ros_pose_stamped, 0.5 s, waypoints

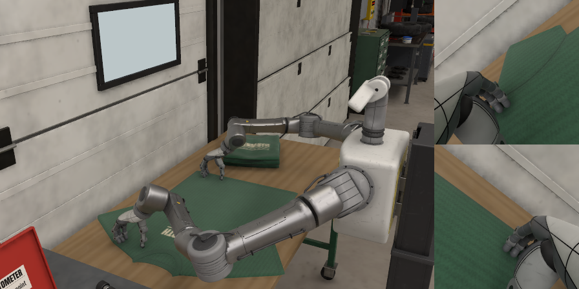R 751 -253 817, 0 0 -100, 100 1 0, 64, tips 12 11 134, 25 91 135, 6 91 135, -11 92 131. L 748 324 817, 0 0 -100, -100 0 0, 64, tips 12 -11 134, 25 -91 135, 6 -91 135, -11 -92 131. Base. Camera -131 1348 1697, 44 -82 -37, -88 -47 -1
right_pose: {position: {x: 0.7509, y: -0.2529, z: 0.8172}, orientation: {x: -0.705, y: -0.709, z: -0.001, w: 0.000}}
right_gripper: {position: 0.0641}
right_thumb: {thumb_x: 0.0121, thumb_y: 0.0109, thumb_z: 0.1339}
right_index: {index_x: 0.0246, index_y: 0.0912, index_z: 0.1352}
right_middle: {middle_x: 0.0064, middle_y: 0.0911, middle_z: 0.1352}
right_ring: {ring_x: -0.0112, ring_y: 0.0920, ring_z: 0.1313}
left_pose: {position: {x: 0.7483, y: 0.3241, z: 0.8172}, orientation: {x: -0.707, y: 0.707, z: 0.000, w: 0.000}}
left_gripper: {position: 0.0637}
left_thumb: {thumb_x: 0.0121, thumb_y: -0.0111, thumb_z: 0.1339}
left_index: {index_x: 0.0246, index_y: -0.0910, index_z: 0.1351}
left_middle: {middle_x: 0.0063, middle_y: -0.0911, middle_z: 0.1352}
left_ring: {ring_x: -0.0112, ring_y: -0.0921, ring_z: 0.1313}
base: {forward: 0.0000, left: 0.0000, turn_left: 0.000}

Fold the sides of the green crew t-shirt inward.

right_pose: {position: {x: 0.7512, y: -0.2527, z: 0.8129}, orientation: {x: -0.705, y: -0.709, z: -0.001, w: 0.001}}
right_gripper: {position: 0.0640}
right_thumb: {thumb_x: 0.0119, thumb_y: 0.0108, thumb_z: 0.1338}
right_index: {index_x: 0.0246, index_y: 0.0918, index_z: 0.1352}
right_middle: {middle_x: 0.0064, middle_y: 0.0911, middle_z: 0.1353}
right_ring: {ring_x: -0.0113, ring_y: 0.0920, ring_z: 0.1313}
left_pose: {position: {x: 0.7486, y: 0.3244, z: 0.8129}, orientation: {x: -0.707, y: 0.707, z: 0.001, w: 0.000}}
left_gripper: {position: 0.0641}
left_thumb: {thumb_x: 0.0120, thumb_y: -0.0110, thumb_z: 0.1338}
left_index: {index_x: 0.0256, index_y: -0.0910, index_z: 0.1361}
left_middle: {middle_x: 0.0064, middle_y: -0.0910, middle_z: 0.1353}
left_ring: {ring_x: -0.0113, ring_y: -0.0919, ring_z: 0.1313}
base: {forward: 0.0000, left: -0.0002, turn_left: 0.001}
